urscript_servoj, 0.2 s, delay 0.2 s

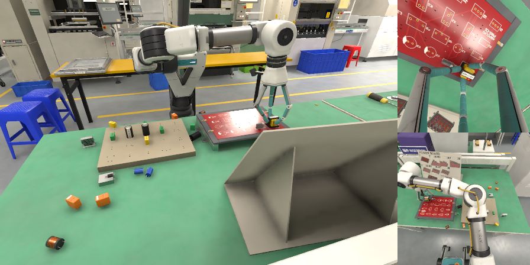R joints 129 0 -89 82 109 -87 -5, 632 202 43, 0 12 -99, 4 99 12, 26, tips 0 -14 196, 20 9 198, -21 10 198. Torso joints 115. Base. Camera 1186 -255 398, -81 26 -53, 30 95 0
servoj([2.2531, 0.0026, -1.5509, 1.4373, 1.9037, -1.5173, -0.0799])
rq_move(217)
set_thumb([0.000, -0.014, 0.196])
set_index([0.020, 0.009, 0.198])
set_middle([-0.021, 0.010, 0.198])
set_torso([0.115])
set_base([0.000, 0.000, 0.0000])

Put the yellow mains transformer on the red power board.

servoj([2.2526, 0.0033, -1.5524, 1.4399, 1.9029, -1.5165, -0.0784])
rq_move(186)
set_thumb([0.000, -0.027, 0.199])
set_index([0.026, 0.014, 0.199])
set_middle([-0.027, 0.015, 0.199])
set_base([0.000, 0.000, 0.0001])
